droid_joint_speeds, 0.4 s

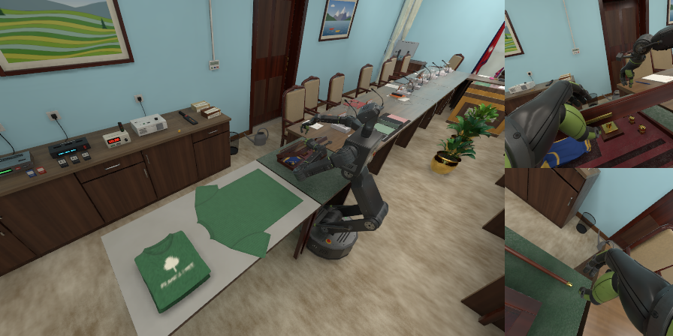R joints 77 47 -83 70 -117 53 -145, 649 -340 103, 0 0 -100, 100 -9 0, 29, tips 15 25 125, 24 69 126, 7 69 125, -10 40 66, -22 39 59. L joints 48 32 -76 135 -9 -70 93, 412 -42 184, 40 -56 -73, -85 7 -52, 59, tips 15 -10 124, 21 -83 125, 4 -84 125, -12 -84 122, -28 -86 109. Torso joints 378. Base. Camera -265 1481 1147, 52 -59 -62, -73 -68 4

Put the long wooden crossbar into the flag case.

[0.00, -0.27, -0.05, 0.03, -0.22, 0.11, 0.36, 0.70, 0.000, 0.000, 0.000, 0.000, 0.000, 0.000, 0.000, 0.000, 0.000, 0.000, 0.000, 0.000, 0.000, 0.000, 0.000, -0.21, 0.04, -0.15, -0.01, -0.48, 0.09, 0.08, 0.40, 0.000, 0.000, 0.000, 0.000, 0.000, 0.000, 0.000, 0.000, 0.000, 0.000, 0.000, 0.000, 0.000, 0.000, 0.000, -0.002, 0.000, 0.000, 0.000]
